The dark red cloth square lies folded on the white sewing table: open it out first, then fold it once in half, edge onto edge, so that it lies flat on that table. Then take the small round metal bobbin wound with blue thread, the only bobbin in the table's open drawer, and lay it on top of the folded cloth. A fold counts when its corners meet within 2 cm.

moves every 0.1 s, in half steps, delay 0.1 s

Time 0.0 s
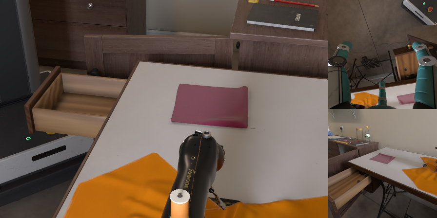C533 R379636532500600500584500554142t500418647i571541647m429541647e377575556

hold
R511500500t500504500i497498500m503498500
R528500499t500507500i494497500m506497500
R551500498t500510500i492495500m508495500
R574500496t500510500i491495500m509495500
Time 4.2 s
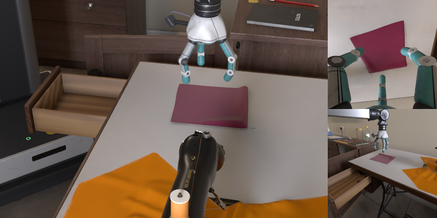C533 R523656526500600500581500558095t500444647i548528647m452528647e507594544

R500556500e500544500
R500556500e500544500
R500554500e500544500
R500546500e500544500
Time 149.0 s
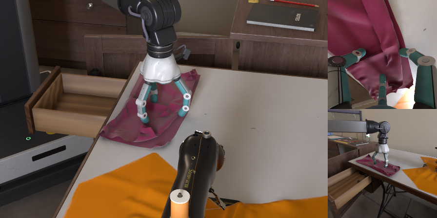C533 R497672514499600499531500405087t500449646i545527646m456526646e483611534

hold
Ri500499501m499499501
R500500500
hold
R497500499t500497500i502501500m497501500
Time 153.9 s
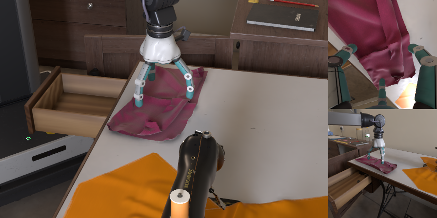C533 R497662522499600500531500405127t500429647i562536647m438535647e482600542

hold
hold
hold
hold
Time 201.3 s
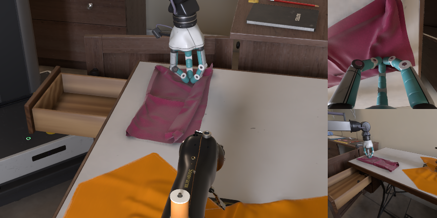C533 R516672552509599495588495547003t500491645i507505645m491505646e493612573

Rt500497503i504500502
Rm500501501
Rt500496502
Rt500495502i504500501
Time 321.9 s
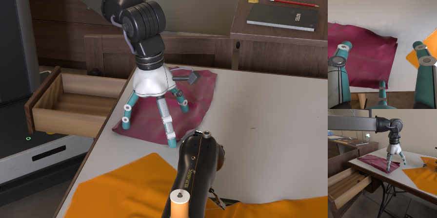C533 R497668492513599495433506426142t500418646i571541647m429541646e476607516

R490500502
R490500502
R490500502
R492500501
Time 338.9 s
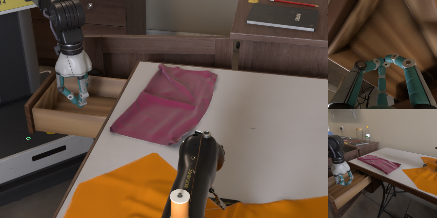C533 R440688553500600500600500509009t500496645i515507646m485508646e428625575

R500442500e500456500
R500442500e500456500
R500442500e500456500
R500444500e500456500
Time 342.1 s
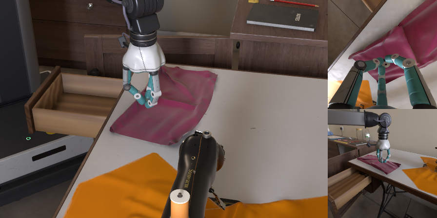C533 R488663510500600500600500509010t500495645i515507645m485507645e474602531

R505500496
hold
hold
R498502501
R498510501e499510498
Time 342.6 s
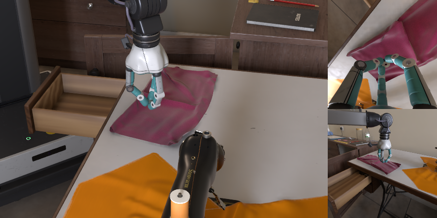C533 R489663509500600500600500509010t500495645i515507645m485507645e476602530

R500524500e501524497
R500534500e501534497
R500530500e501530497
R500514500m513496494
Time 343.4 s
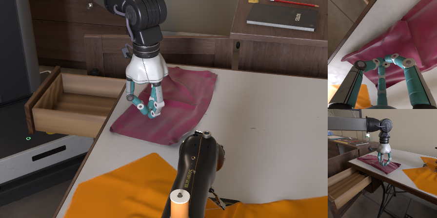C533 R489670509500600500600500509010t500494645i515506645m485507645e476608530

hold
R500502500i487496494
R500504500
R500506500
R500508500
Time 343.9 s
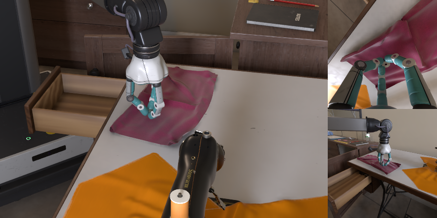C533 R489670509500600500600500509010t500494645i515506645m485507645e476608530

R500508500
R500508500
R500508500
R500508500
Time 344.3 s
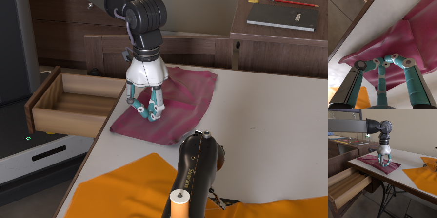C533 R489672509500600500600500509010t500494645i515506645m485507645e476611530

R500506500t500507496i488496495m511495495
R500500500
Ri489496495
hold
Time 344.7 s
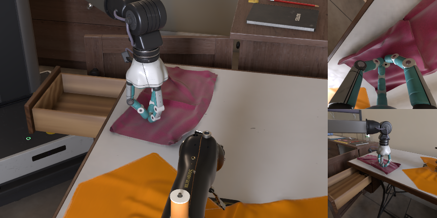C533 R489672509500600500600500509009t500495645i515506645m485507645e476611530

hold
hold
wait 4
R500496500
R500494500
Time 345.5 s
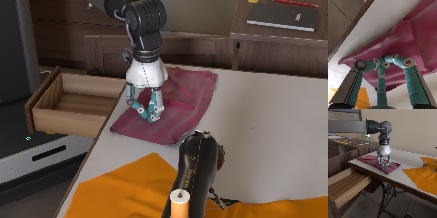C533 R489672509500600500600500509009t500495645i515506645m485507646e476611530

R500494500
hold
hold
hold
Rt500504497i490496495m510496495
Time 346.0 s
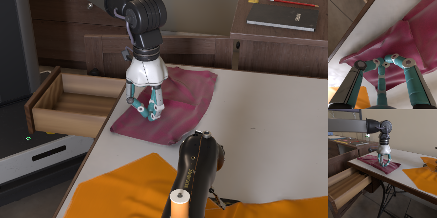C533 R489671509500600500600500509009t500495645i515506645m484507646e476610530

Rt500494500i497501498m503500498
Rt500484501i507506500m494506500
Rt500479502i510508501m491508501
Rt500483502i510508502m490508502
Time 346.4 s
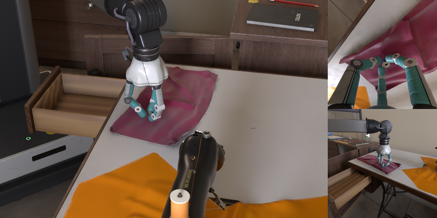C533 R489671509500600500600500509021t500484645i518509645m482510645e476610530

Ri506504501m494504501
Rm498501500
hold
Rt500499500
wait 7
R500496500
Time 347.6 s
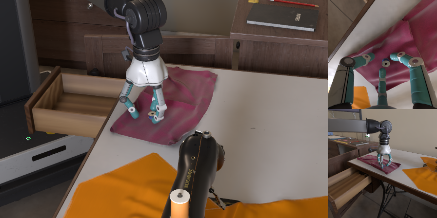C533 R489671509500600500600500509043t500471647i525515646m475515646e476610530

R500484500e500484500
R500468500e500468500
R500454500e500458500
R500450500e500456500
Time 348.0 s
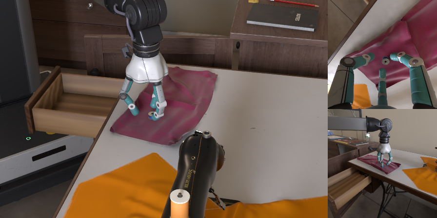C533 R489668509500600500600500509043t500471647i525515646m475515646e476607530

R500454500e500456500
R500468500e500468500
hold
hold
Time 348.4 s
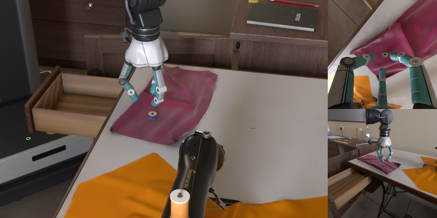C533 R489659509500600500600500509043t500471647i525515646m475515646e476597530

hold
R500494500
R500480500e500480500
R500464500e500466500
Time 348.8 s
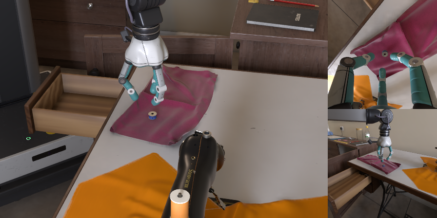C533 R490658509500600500600500509043t500471647i525515646m475515646e476596530

R500450500e500458500
R500442500e500454500
R500442500e500456500
R500442500e500456500
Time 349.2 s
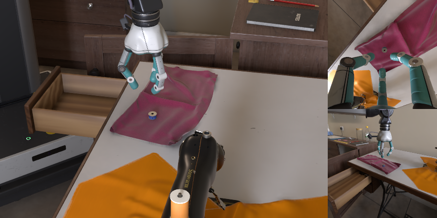C533 R490649509500600500600500509043t500471647i525515646m475515646e476586530

R500442500e500456500
R500446500e500456500
R500454500e500456500
R500472500e500472500
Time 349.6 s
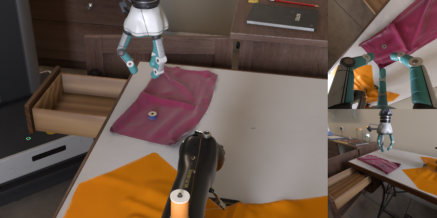C533 R490640509500600500600500509043t500471647i525515646m475515646e476578530

hold
hold
R486502508t500498500i502501500m498501500
R470500517t500494500i505503500m495503500
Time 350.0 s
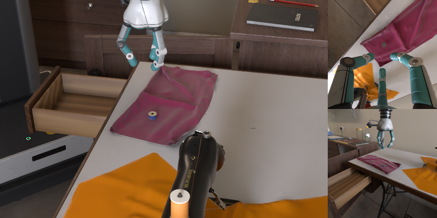C533 R489637509500600500600500509043t500471647i526515646m475515646e475575530

R452500526t500491500i508504500m492505500
R442500532t500489500i509505500m490505500
R433500538t500489500i510506500m490506500
R432500539t500489500i510506500m490506500
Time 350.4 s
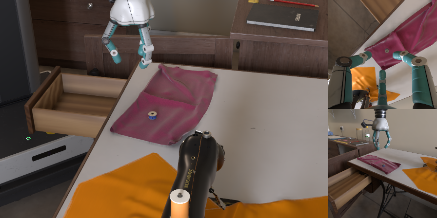C533 R479636515500600500600500509063t500460647i534520646m466520646e464575537

R432500539t500489500i510506500m490506500
R432500539t500489500i510506500m490506500
R433500538t500489500i510506500m490506500
R438500534t500489500i510506500m490506500
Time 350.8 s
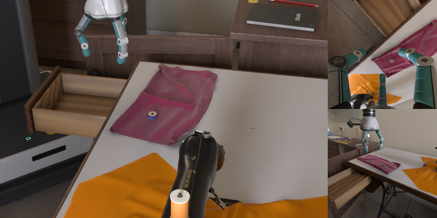C533 R466636523500600499600500509088t500448647i545526647m455526647e453575544

R453500528t500489500i510506500m490506500
R467500520t500489500i510506500m490506500
R484500509t500488500i510506500m490506500
R494500502t500490500i510505500m490505500
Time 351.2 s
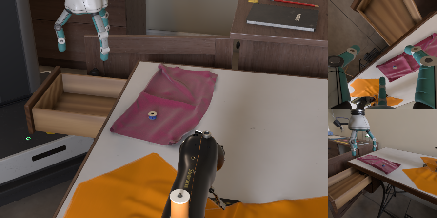C533 R455636529500600500600500509120t500431647i559534647m441534647e443575551

Rt500492500i510505500m490505500
Rt500494500i507504500m493504500
Rt500495500
Ri501501500m499501500
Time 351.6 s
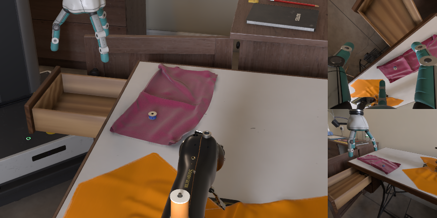C533 R454636529500600500600500509142t500420647i570541647m430540647e443575551

hold
hold
hold
hold
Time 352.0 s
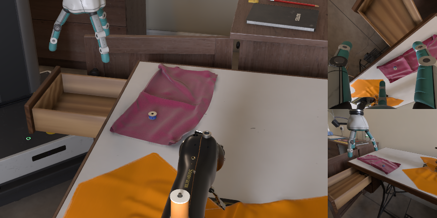C533 R454636529500600500600500509142t500418647i571541647m429541647e443575551

hold
hold
hold
hold
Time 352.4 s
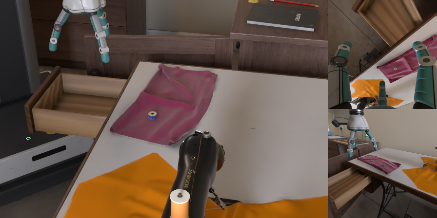C533 R454636529500600500600500509142t500418647i571541647m429541647e443575551

done
